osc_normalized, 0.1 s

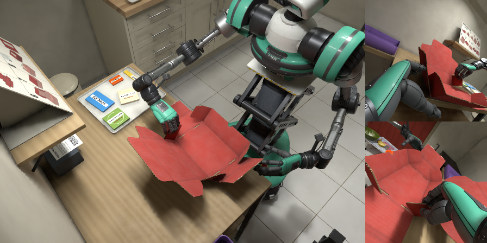R 562 -131 897, 0 21 -98, 0 98 21, 0, tips 16 38 123, 22 51 124, 3 52 125, -12 55 121, -28 50 109. L 406 196 884, 25 -94 -24, -93 -17 -31, 96, tips 15 12 123, 21 -105 124, 4 -106 125, -13 -107 121, -28 -104 102. Base. Camera 965 363 1785, -41 -44 -80, -71 70 -3

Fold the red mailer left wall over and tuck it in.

[-0.023, 0.027, -0.011, -0.040, -0.088, -0.057, 1.00, 0.001, 0.013, -0.006, 0.005, -0.007, 0.000, 0.000, 0.000, 0.000, 0.000, 0.000, 0.000, 0.000, 0.000, 0.000, -0.008, -0.058, 0.014, 0.019, -0.055, 0.014, -1.00, 0.000, 0.000, 0.000, -0.007, -0.006, -0.001, 0.000, 0.000, 0.000, 0.000, 0.000, 0.000, 0.000, 0.000, 0.000, 0.000, 0.000, 0.000]
